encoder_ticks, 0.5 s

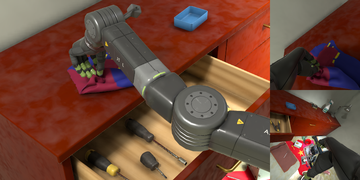R joints 150 6 -64 97 -89 115 -89, 434 52 996, 0 0 -100, 100 0 0, 96, tips 15 -12 123, 21 106 124, 4 106 125, -13 107 122, -28 104 102. L joints -45 113 85 37 83 -67 11, 614 728 805, 7 -9 -99, -76 -65 0, 0, tips 14 -38 125, 22 -50 126, 3 -47 125, -13 -47 122, -28 -49 109. Torso joints 44. Camera -311 634 1466, 78 0 -62, -4 -100 -5
3759,2117,1316,3148,1039,3361,1031,96,15,-12,123,21,106,124,4,106,125,-13,107,122,-28,104,102,1534,3334,3018,2469,2993,1288,2178,0,14,-38,125,22,-50,126,3,-47,125,-13,-47,122,-28,-49,109,44

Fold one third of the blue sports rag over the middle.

3759,2117,1316,3148,1039,3361,1031,96,15,-12,123,21,106,124,4,106,125,-13,107,122,-28,104,102,1527,3345,3016,2446,2999,1288,2171,0,17,-57,119,20,-40,122,4,-42,123,-13,-48,122,-28,-49,109,44
